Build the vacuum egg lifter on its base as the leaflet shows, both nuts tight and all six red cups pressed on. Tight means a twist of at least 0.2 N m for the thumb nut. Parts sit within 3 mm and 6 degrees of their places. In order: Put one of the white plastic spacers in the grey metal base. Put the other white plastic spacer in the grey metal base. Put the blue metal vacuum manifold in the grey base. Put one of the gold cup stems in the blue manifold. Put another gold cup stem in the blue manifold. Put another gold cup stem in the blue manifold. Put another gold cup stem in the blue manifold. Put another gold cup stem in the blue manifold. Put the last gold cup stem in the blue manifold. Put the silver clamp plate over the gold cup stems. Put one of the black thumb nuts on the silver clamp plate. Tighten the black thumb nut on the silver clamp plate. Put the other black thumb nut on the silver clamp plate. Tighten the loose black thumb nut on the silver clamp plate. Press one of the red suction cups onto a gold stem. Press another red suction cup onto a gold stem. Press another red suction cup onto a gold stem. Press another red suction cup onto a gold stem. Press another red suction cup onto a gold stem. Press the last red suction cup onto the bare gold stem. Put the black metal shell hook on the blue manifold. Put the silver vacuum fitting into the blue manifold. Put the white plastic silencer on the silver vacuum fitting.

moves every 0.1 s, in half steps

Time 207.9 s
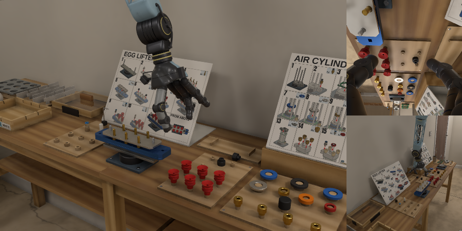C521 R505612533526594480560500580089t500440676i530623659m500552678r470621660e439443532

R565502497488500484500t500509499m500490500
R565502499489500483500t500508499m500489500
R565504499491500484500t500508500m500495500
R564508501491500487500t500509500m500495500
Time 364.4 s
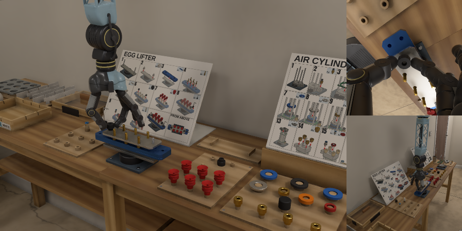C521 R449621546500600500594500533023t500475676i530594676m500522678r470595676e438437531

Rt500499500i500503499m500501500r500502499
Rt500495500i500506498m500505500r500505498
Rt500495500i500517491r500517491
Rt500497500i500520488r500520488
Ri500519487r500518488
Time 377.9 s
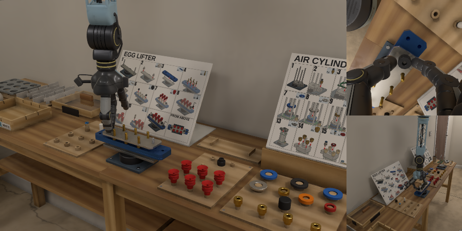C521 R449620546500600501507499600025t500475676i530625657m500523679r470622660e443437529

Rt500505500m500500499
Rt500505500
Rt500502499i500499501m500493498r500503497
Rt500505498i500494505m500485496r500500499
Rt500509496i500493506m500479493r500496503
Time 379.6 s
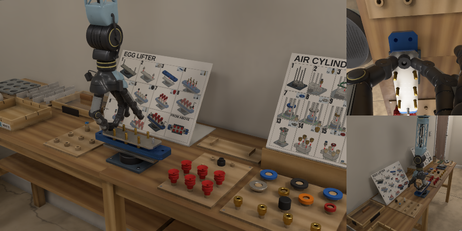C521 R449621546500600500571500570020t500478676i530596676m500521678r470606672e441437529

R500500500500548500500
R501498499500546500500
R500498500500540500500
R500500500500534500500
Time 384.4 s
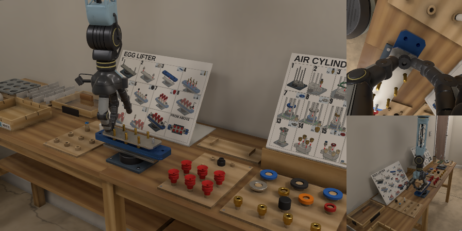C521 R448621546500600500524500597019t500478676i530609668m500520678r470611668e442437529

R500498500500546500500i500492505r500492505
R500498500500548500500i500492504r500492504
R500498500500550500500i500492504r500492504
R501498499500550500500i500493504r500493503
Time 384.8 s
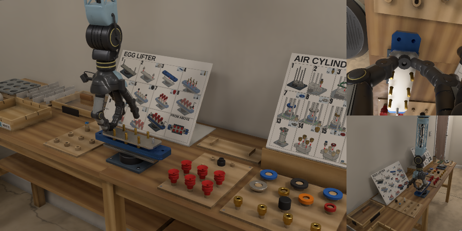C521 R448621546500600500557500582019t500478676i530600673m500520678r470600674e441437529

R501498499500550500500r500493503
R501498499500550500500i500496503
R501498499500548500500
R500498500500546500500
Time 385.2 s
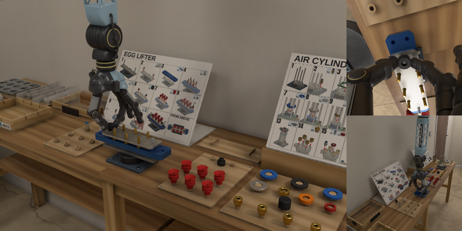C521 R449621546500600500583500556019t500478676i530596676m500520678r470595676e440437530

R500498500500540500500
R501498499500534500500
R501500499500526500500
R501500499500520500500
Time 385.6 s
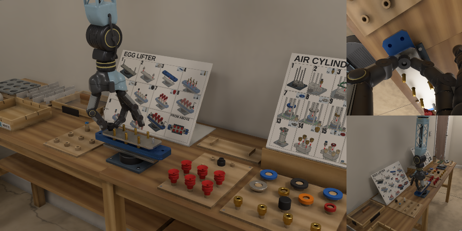C521 R449621546500600500594500535019t500478676i530595677m500520678r470595676e439437530

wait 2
Rt500509497m500486495
R501498499500500500500t500503499m500495499
Rt500499500m500501500
hold
R500500500
Rt500499500m500501500
Rt500497500m500503500
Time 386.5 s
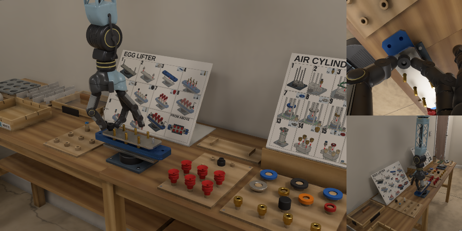C521 R449621546500600500595500532023t500476676i530595677m500522678r470595676e439437530

Rt500494500i500510495m500506500r500510495
Rt500495499i500517491r500517491
Rt500498500i500521487m500503500r500517490
Ri500516488r500516490
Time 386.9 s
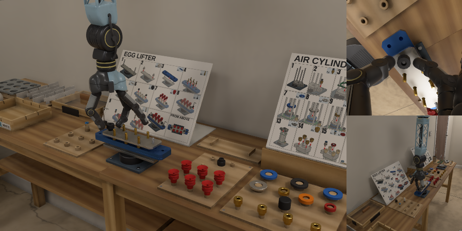C521 R449621546500600500595500532033t500471676i530611668m500527678r470609668e439437530

Ri500511491r500513491
R500500500500498500500i500509492r500509492
R499500499500488500500i500507493r500505496
R499498499500476500500i500505496r500504497
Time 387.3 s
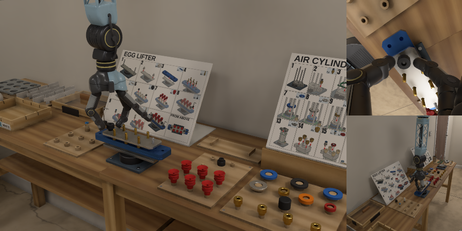C521 R449621546500600500593500536033t500471676i530620661m500527678r470621661e439437530

R501498499500458500500i500505496
R501500499500444500500r500502498
R500500500500436500500r500501499
R500500500500432500500
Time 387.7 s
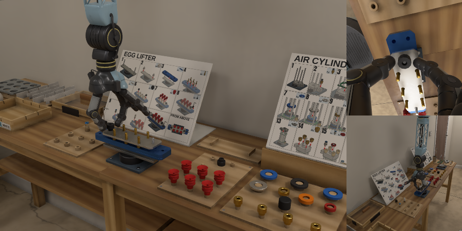C521 R449621546500600500573500568033t500471676i530624657m500527678r470624657e441437530

R500500500500432500500
R501500499500432500500
R500500500500436500500
R500500500500444500500
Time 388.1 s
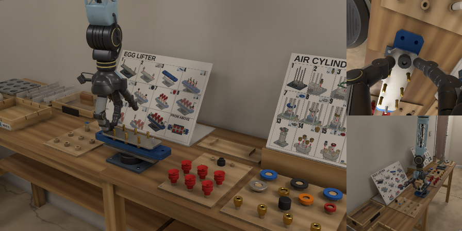C521 R449621546500600500531500595033t500471676i530625657m500527678r470625657e442437529

R500500500500456500500
R501500499500470500500
R501500499500484500500
hold
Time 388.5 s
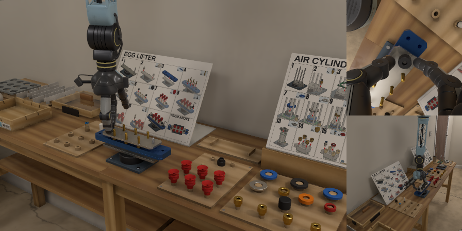C521 R449621546500600500507500600033t500471676i530625657m500527678r470625657e443437529

hold
Rt500503500m500497500
Rt500506500m500494500
Rt500506500
Rt500506500m500494500
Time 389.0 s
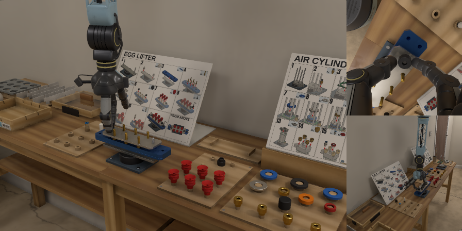C521 R449621546500600500507500600025t500475676i530625657m500523679r470625657e443437529

Rt500506499m500499499
Rt500503499m500495498
Rt500506497i500497503m500488495r500496504
Rt500510496i500493506m500481493r500493506
R500498500500502500500t500512496i500493506m500480493r500493506
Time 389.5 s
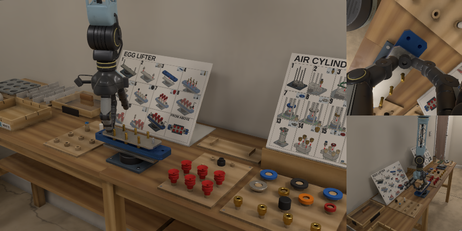C521 R449621546500600500507500600020t500478676i530622660m500522678r470621660e443437529

R500498500500508500500t500511496i500492506r500492506
R500498500500518500500i500492506r500492506
R500498500500530500500i500492506r500492506
R500498500500540500500i500492505r500492505
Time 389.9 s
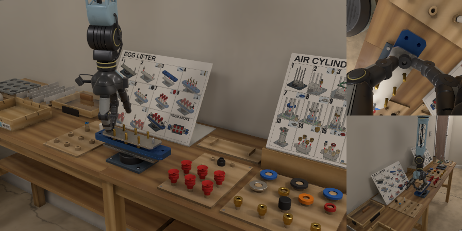C521 R449621546500600500519500598020t500478676i530612667m500521678r470612667e443437529

R500498500500546500500i500492505r500492505
R499498501500550500500
R499498501500550500500i500493504r500493504
R499498501500550500500
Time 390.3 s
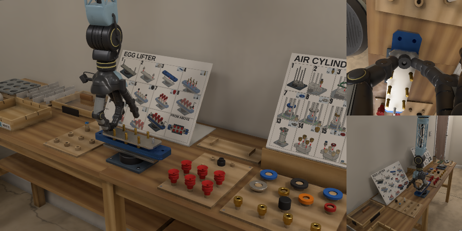C521 R449621546500600500553500585020t500478676i530604672m500521678r470603673e441437529

R500498500500550500500
R500500500500550500500
R500500500500548500500i500498501m500482494r500498501
R500500500500546500500
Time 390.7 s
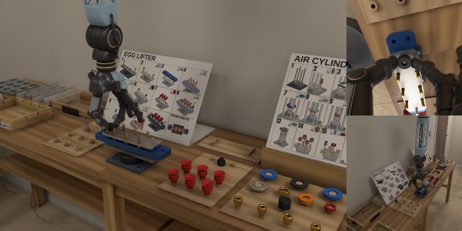C521 R449621546500600500580500560020t500478676i530600675m500521678r470600675e440437530

R500498500500540500500
R500498500500532500500
R500498500500526500500
R500498500500520500500
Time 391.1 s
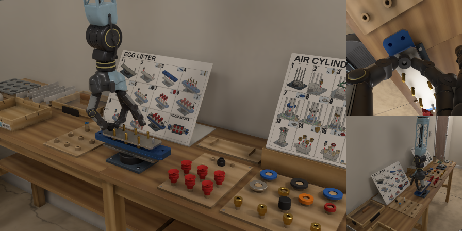C521 R449621546500600500593500537020t500478676i530599675m500521678r470599675e439437530

R501498501500510500500
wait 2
R500498500500500500500t500509497i500499500m500487495r500499500
Rt500503499m500496499
Rt500499500i500501500m500501500r500501500
hold
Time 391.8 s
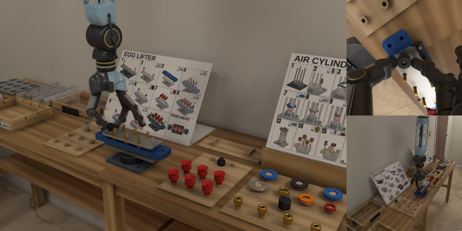C521 R449621546500600500594500533023t500476676i530599675m500522679r470599675e439437530

Rt500499500
Rm500501500
Rt500497500m500503500
Rt500495499i500508495m500505499r500508495
Ri500512492m500504499r500512492
Ri500514491m500502500r500514491
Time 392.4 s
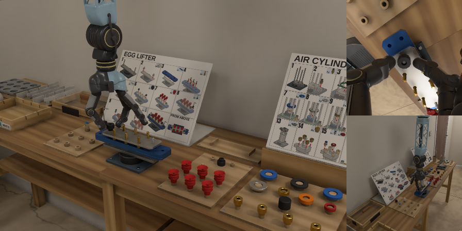C521 R449621546500600500594500533032t500471676i530608670m500527678r470608670e439437530

R500500500500498500500t500499500i500515490r500515489
R500500500500488500500i500513490r500513490
R500500500500476500500i500509492r500509492
R500500500500460500500r500505495
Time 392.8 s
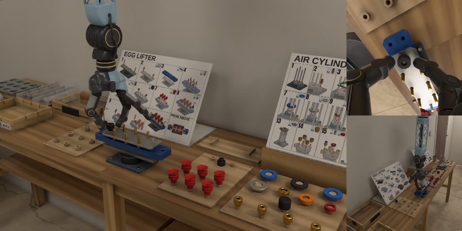C521 R449621546500600500589500545033t500471676i530622659m500527678r470622659e439437530

R500500500500444500500r500503498
R500500500500436500500i500502499
R501500499500432500500
R501500499500432500500
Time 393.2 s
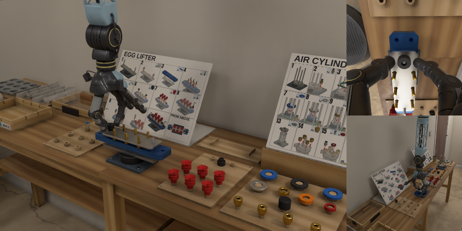C521 R449621546500600500558500581033t500471676i530625657m500527678r470624657e440437530

R500498500500434500500
R500498500500438500500
R501500499500444500500r500501499
R500500497500456500500
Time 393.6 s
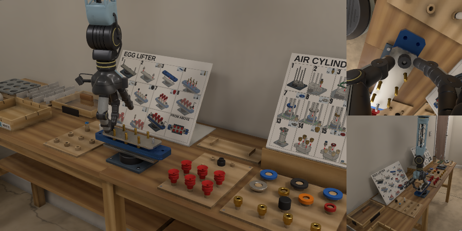C521 R449621546500600500517500598033t500471676i530625657m500527678r470624658e442437529

R499500499500468500500
R499500501500484500500
hold
hold
hold
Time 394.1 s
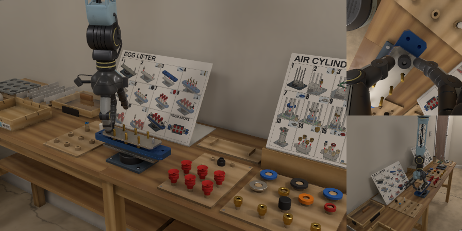C521 R449621546500600500507500600033t500471676i530625657m500527678r470623658e442437529

Rt500503500m500496500
Rt500504500m500495500
Rt500504500m500494500
Rt500504500m500494500
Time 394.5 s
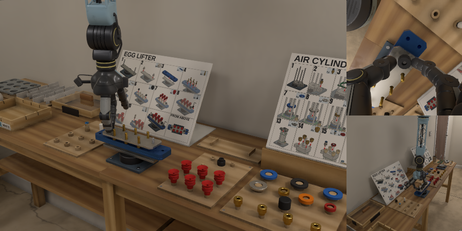C521 R449621546500600500507500600025t500474676i530625657m500522678r470623658e442437529

Rt500504500m500494500
Rt500504500m500500499
Rt500499500m500498499
Rt500503499i500499501m500491497r500500499
Rt500507497i500495504m500483494r500496503
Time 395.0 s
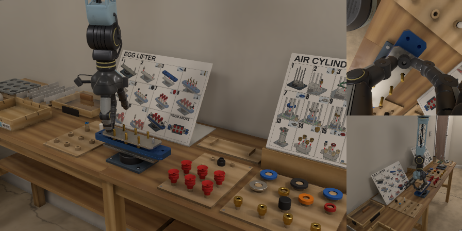C521 R449621546500600501507499600021t500476676i530624657m500520678r470621660e442437529

Rt500511496i500492507m500480492r500493506
R500498497500504500500i500493506m500481493r500493505
R500498497500512500500i500492506r500495504
R500498497500524500500i500491506r500495503
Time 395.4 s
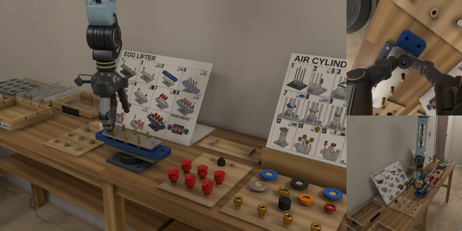C521 R449621546500600501513499599019t500478675i530614666m500520678r470612667e442437529

R500500497499536501500i500493505r500493504
R501500499499544501500i500492505
R501498499500548500500i500492505r500493504
R499498499500550500500r500493504
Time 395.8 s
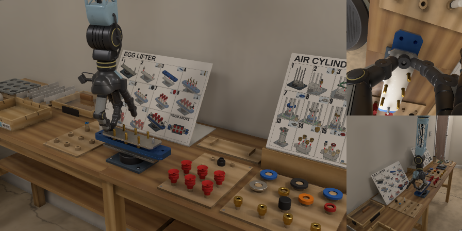C521 R449621546500600500544500590019t500477675i530604672m500519678r470604672e442437529

R499498499500552500500i500495503r500493504
R500498500500552500500
R500498500500550500500
R499498499500548500500
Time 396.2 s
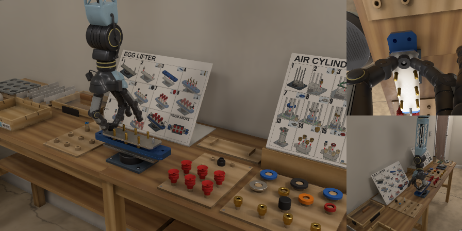C521 R449621546500600500574500567019t500477675i530601674m500519678r470598675e441437530

R499498499500548500500
R499498499500544500500
R500498500500538500500
R500498500500530500500
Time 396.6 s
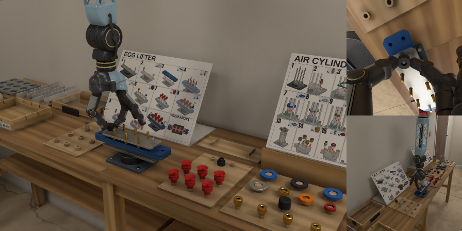C521 R449621546500600500591500541019t500477675i530600674m500519678r470598675e439437530

R500498500500522500500
R500498500500514500500
hold
R500498500500502500500
